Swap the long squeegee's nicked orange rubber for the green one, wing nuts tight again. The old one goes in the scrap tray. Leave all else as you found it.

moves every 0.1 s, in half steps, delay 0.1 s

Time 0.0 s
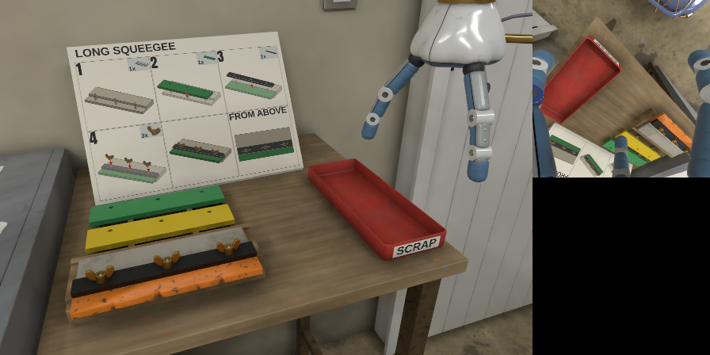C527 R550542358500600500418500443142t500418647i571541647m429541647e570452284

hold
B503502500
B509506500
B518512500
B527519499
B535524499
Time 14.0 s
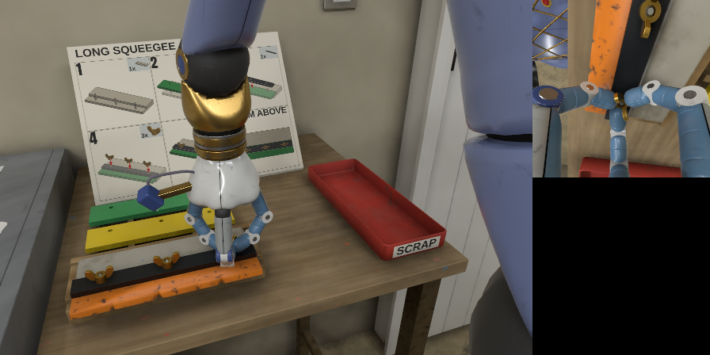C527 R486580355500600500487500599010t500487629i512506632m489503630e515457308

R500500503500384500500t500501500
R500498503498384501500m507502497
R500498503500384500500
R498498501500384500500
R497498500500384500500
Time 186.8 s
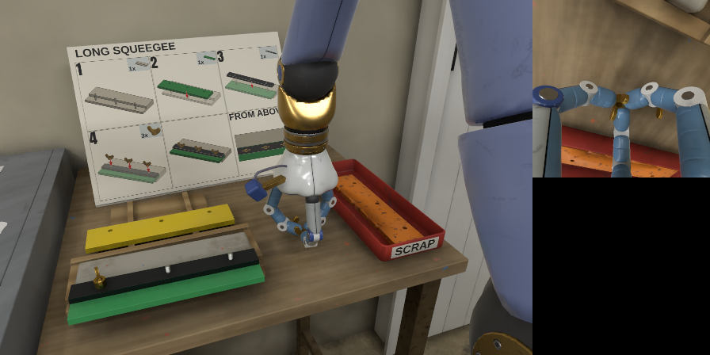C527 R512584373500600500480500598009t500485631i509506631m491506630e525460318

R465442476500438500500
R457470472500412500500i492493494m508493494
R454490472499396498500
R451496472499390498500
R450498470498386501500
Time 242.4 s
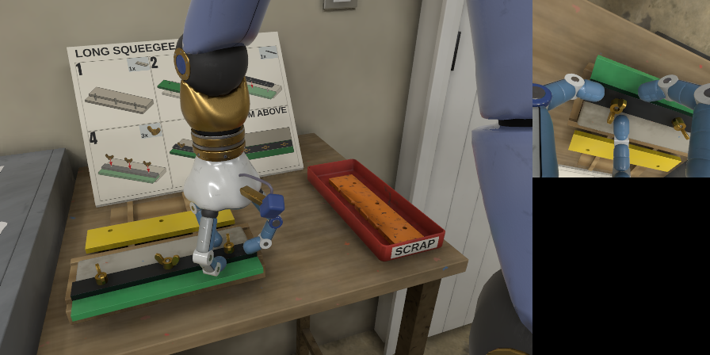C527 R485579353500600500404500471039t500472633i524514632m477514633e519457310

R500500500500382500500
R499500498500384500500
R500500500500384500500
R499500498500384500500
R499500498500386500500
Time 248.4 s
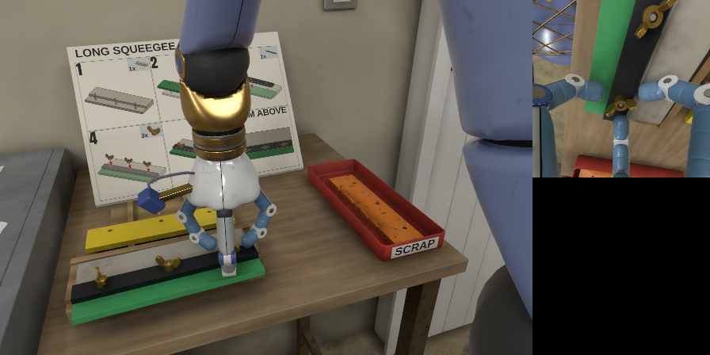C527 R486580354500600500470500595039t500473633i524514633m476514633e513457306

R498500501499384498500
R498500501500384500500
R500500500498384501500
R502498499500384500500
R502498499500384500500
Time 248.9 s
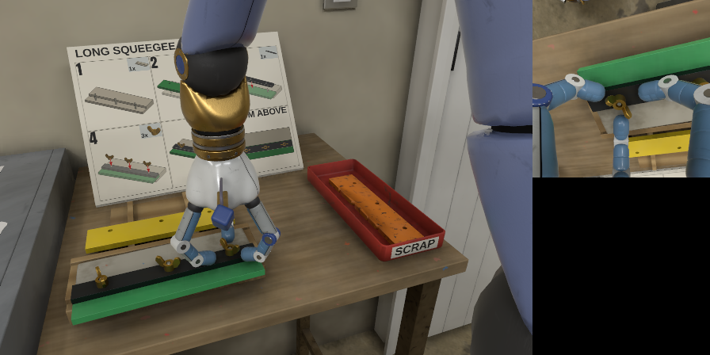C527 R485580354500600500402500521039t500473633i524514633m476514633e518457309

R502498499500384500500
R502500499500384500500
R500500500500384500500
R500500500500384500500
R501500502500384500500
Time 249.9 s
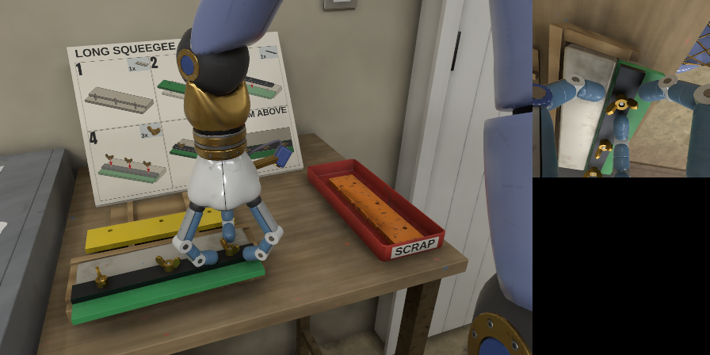C527 R486580354500600500530500405038t500473633i524514633m477513633e529459317

R498500501500464500500t500511500i489494500m510494500
R500498500500488500500t500510500i489494500m511494500
Rt500509500i495497500m505497500
R500500500500500500500t500496500i495497500m505497500
Rt500497499i498498498m502499498
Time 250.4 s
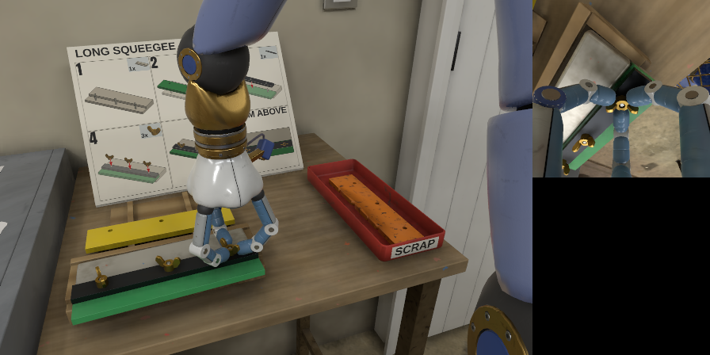C527 R486580354500600500546500411014t500485633i513508633m487508633e530460318

R500500500500510500500t500499497i495497496m506497495
R502500499500552500500t500501498i497498496m503498496
R500500497500592500500t500502499m503498497
R500498497500612500500t500501499i496499497m504498497
R500500500500468500500m504497497
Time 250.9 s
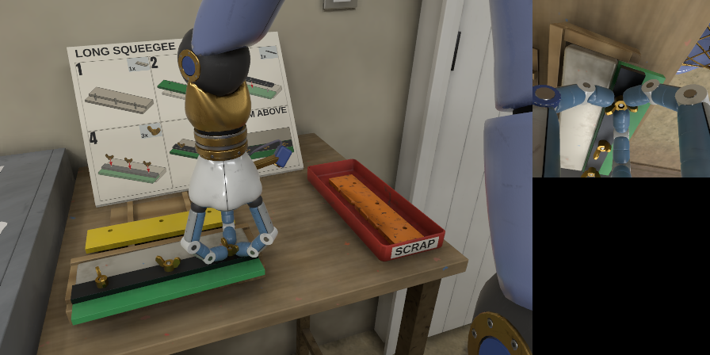C527 R486580354500600500492500400013t500483631i512504631m488507632e527459315

Rt500503499i494500497m506497497
hold
hold
hold
R500498500500538500500i495498498m506497497
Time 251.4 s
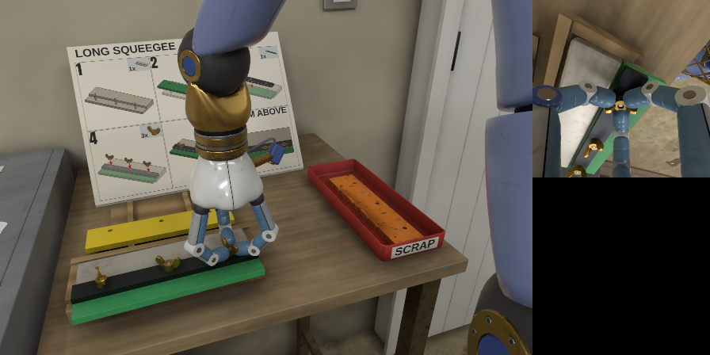C527 R486580354500600500527500404011t500485631i511505631m488507632e529459317

R499498498500572500500
R496498498500588500500i494498497m506496496
R496498498500592500500t500502499i492499496m507496495
R496498498500602500500i491499495m507495495
R498498497500610500500t500503499
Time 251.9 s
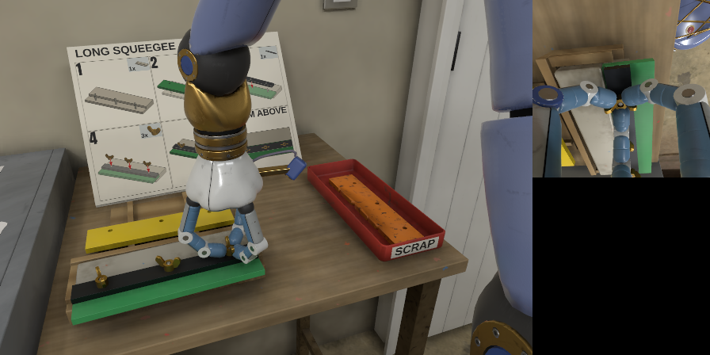C527 R486580353500600500462500408010t500486630i512503631m489506632e525458314

R499498498500614500500t500503498m507496495
R497498500500618500500
R497498500500616500500
R497498500499616498500
R497498500499616498500
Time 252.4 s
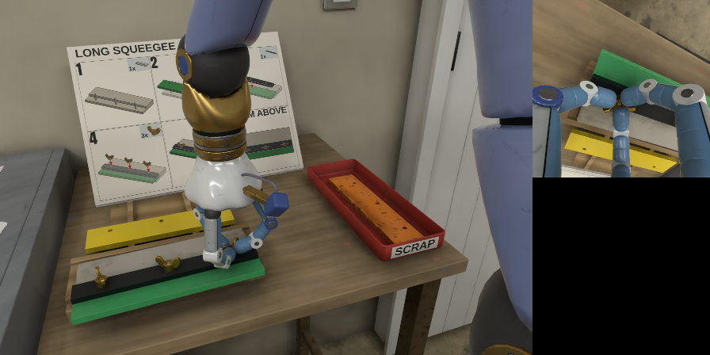C527 R485580353500600500401500486010t500485631i511502631m489506632e520457310

R497498500500618500500i491501496
R496498501500616500500
R496498501500616500500
R497498502500616500500
R497496502502616499500
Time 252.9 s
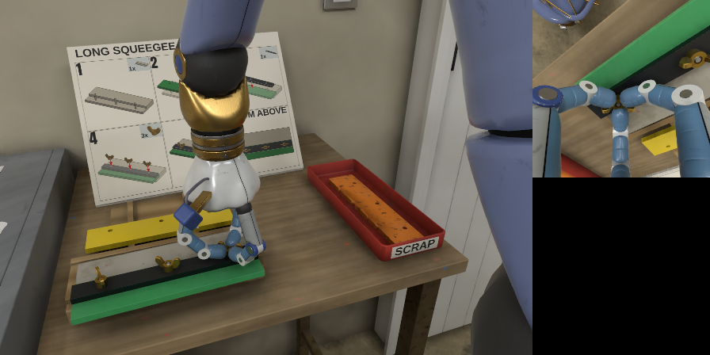C527 R485580354500600500439500579010t500485631i510502631m488506632e515457308

R497496502500616500500
R496498501500616500500
R498498501500618500500i494500496m510496494
R498498501500616500500
R498498501500616500500
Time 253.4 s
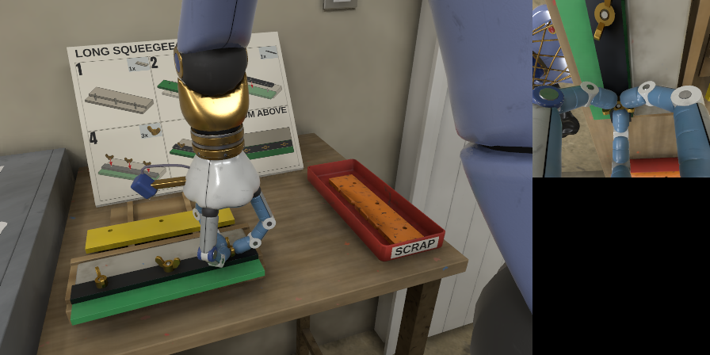C527 R485580354500600500548501588009t500487630i509503631m487508632e509458304

R498498501502618499500
R498500501502618499500m509493493
R498500501500616500500t500501500i493500495
R500500500500616500500i493499495m509493493
R500498500500610500500i495499496m507495495
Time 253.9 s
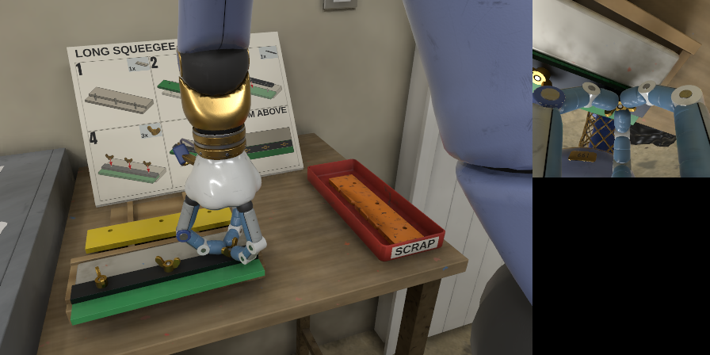C527 R486580354500600500599500512009t500488629i510502631m488508633e504458302

R498498501500578500500i498500499m503498499
R498498501502540499500t500499500i500501500m500501500
R498498501502516499500t500498500m499500500
R497500500500496500500t500497500i501502500m498500499
R499500498499452498500t500497500i502502500m498500499
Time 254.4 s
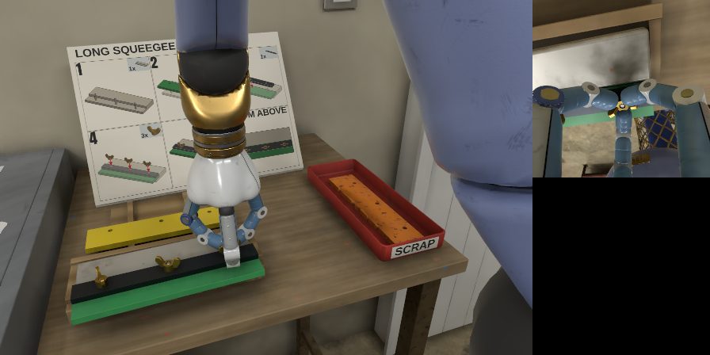C527 R486579354500600501593501464012t500487629i512502632m487511633e501459299

R500500500499410498500t500494501i506505500m495501500
R500500500500388500500t500487503i513511500m490504500
R500500500500384500500t500489503i511509501
R500500500500384500500i507507501m494502500
R500500500500384500500
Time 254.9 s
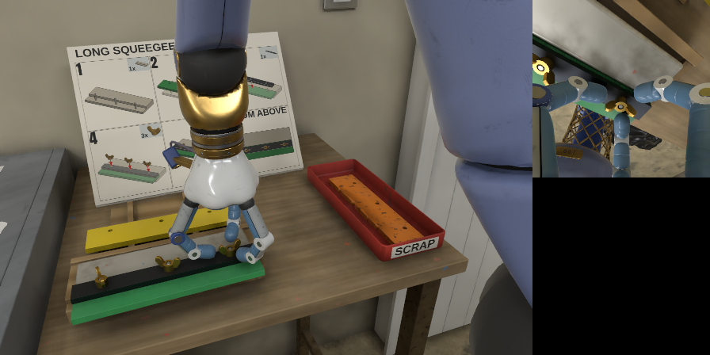C527 R485580354500600500583500555037t500474632i523512632m477514633e506458303

R500500500498384501500
R499500498498384501500
R499498498500384500500
R500498497500384500500
R500500497500386500500
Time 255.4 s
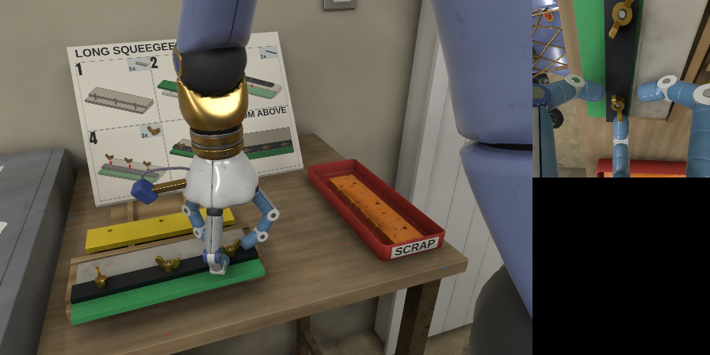C527 R485579354500600500503500600038t500473632i523514632m477513633e510457305

R500500500500384500500
R500500500499384498500
R500500500499384498500
R500500500500384500500
R500500500498384501500
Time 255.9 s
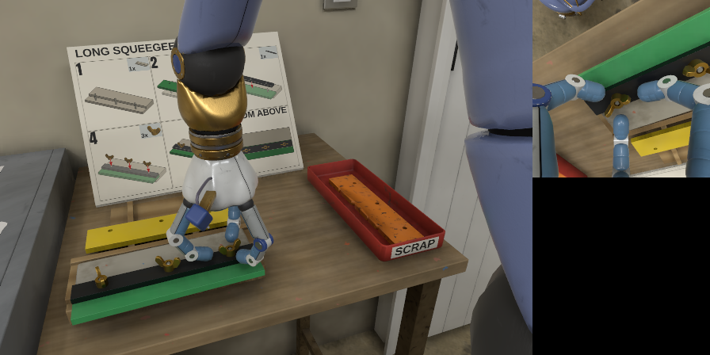C527 R485580354501600500415501552038t500473632i523514632m477513633e515457308

R500500497500384500500
R499500498500384500500
R500500497500384500500
R502500499500384500500
R502498499500384500500
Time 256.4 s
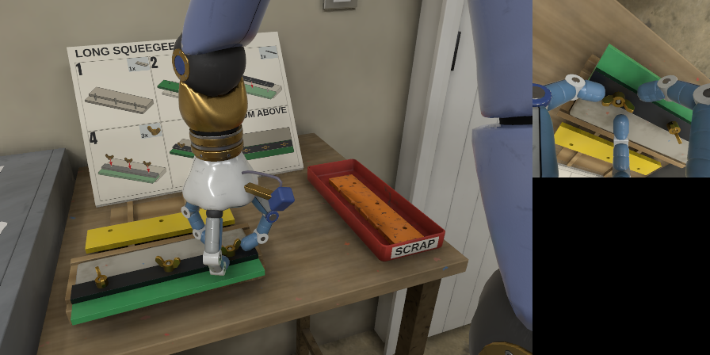C527 R485580353500600500418500443038t500473633i523514632m477513633e522458312

R502498499500384500500
R502500499500384500500
R502500499500384500500
R502500499500384500500
R503500500500390500500t500504500i498499500m503499500
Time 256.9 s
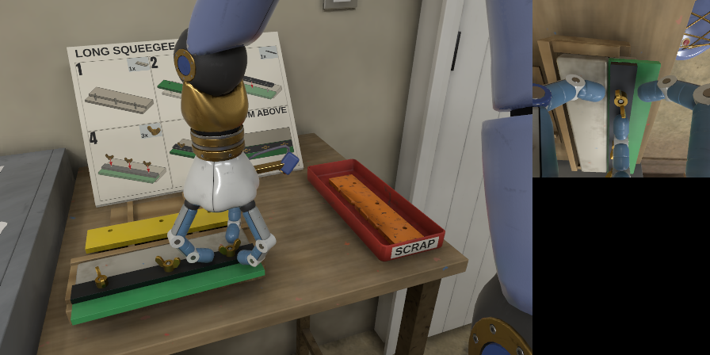C527 R485579353500600500498500400038t500473633i523514632m477513633e526458315

R503500500500422500500t500510500i493496500m508496500
R500498500500460500500t500513500i490494500m511494500
R500498500500486500500i490494500m511493500
Rt500498499i499499499m502499498
Rt500497498i498499497m503498496
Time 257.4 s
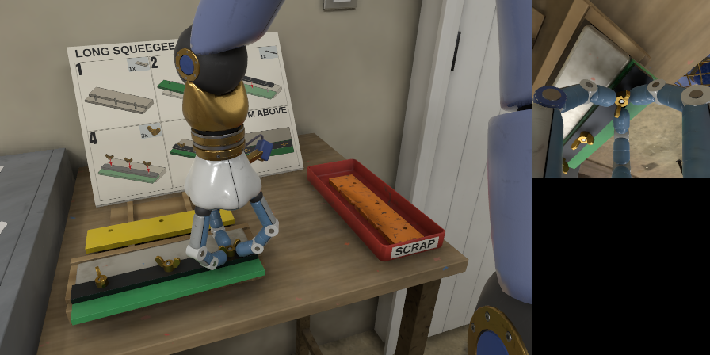C527 R485579353500600500546500411016t500485633i514508633m486509634e530459317

Rt500500497i496498496m506496494
R500500500t500504497i494496495m508495494
Ri495497497
Rt500504499i496498498m505495497
R498498501500510500500t500504499i495497498
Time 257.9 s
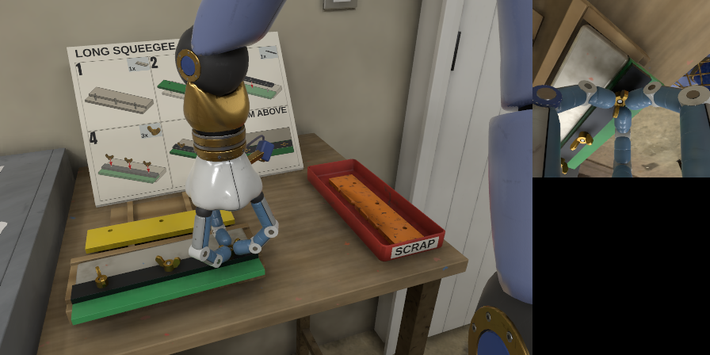C527 R486580353500600500545500411011t500485630i511507629m491507629e530459317

R497500500500548500500t500505499m504495498
R497500500500586500500t500505498i494496496m505495497
R497502500500604500500t500506497i493495495m506494496
R497502500500608500500t500507497i491495495
R497502500498610501500t500508497i491494494m505494496
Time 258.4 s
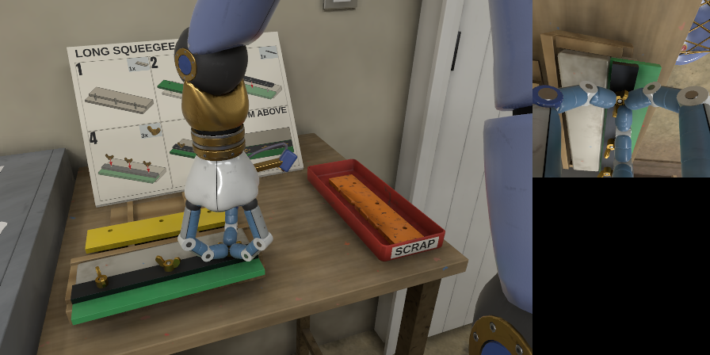C527 R485579353500600501486501401009t500485630i511506630m493507630e527458315

R497502500498608501500t500509496i490494493m506493495
R497502500499608498500
R497502500499608498500
R497502500500608500500
R498502501500610500500
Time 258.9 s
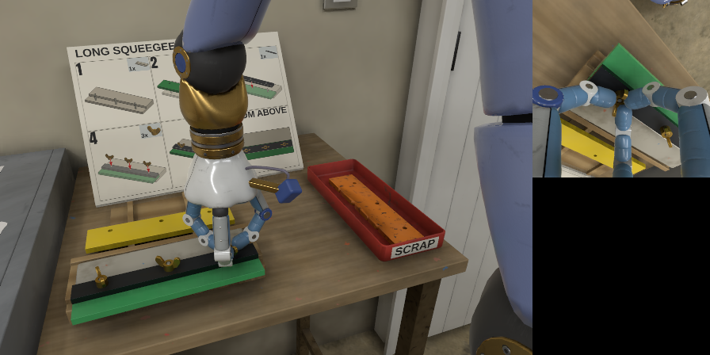C527 R485579354500600500406500465009t500485631i510506630m493507630e520457311

R498502501500610500500t500509495i490493492
R498502501500608500500
R497502500500610500500
R497502500500608500500
R497502500500608500500
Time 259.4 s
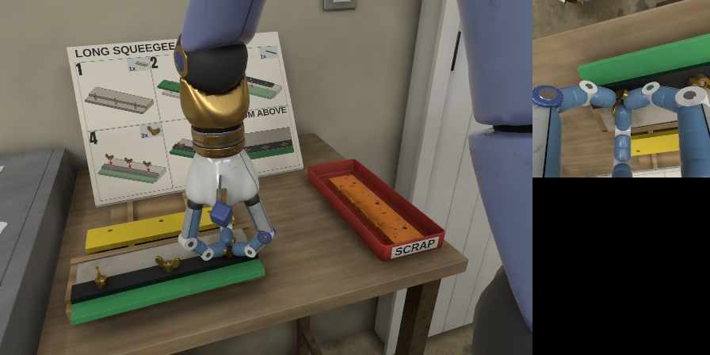C527 R485579354500600500414500550008t500485631i510506630m493506630e517457309

R497502500500608500500
R497502500500608500500
R497502500500608500500
R497502500500608500500
R497502500502608499500
